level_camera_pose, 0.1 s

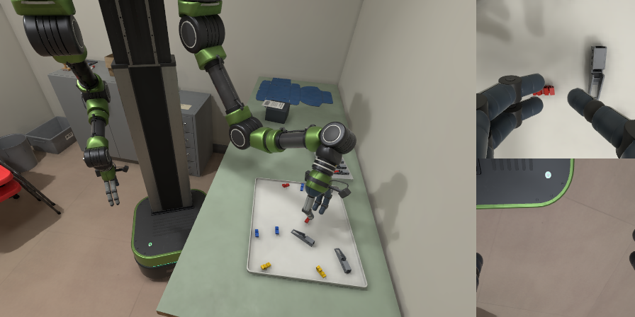R -530 824 777, 7 99 -13, 33 -15 -93, 126, tips 0 -75 146, 12 74 147, -12 74 147. L 254 575 482, 11 99 -9, -74 2 -67, 20, tips 0 19 145, 12 -18 146, -12 -18 146. Base. Camera 1476, 2 62 79, 100 -3 0
R367706444507599487533485407126t500500500i500500500m500500500 L563644370511599491426502433020t500500500i500500500m500500500 B500500500

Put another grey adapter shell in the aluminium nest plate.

R367706444507599486533485407126 L558650359503600503431505427020t500499500i500501500
